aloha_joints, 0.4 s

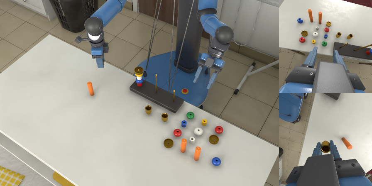R joints -22 44 58 0 -102 -109, 635 7 123, 0 0 -100, 76 65 0, 29. L joints 46 -4 122 27 -82 -34, 453 459 149, 70 9 -71, 13 -99 0, 54. Torso joints 667. Camera 1276 889 1217, -44 -44 -78, -67 74 -4
[0.802, -0.062, 2.134, 0.464, -1.423, -0.586, 0.58, -0.381, 0.772, 1.011, 0.001, -1.784, -1.895, 0.31, 0.667]

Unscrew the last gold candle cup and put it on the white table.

[0.802, -0.062, 2.134, 0.463, -1.423, -0.586, 0.58, -0.304, 0.750, 0.981, -0.002, -1.729, -1.706, 0.27, 0.667]
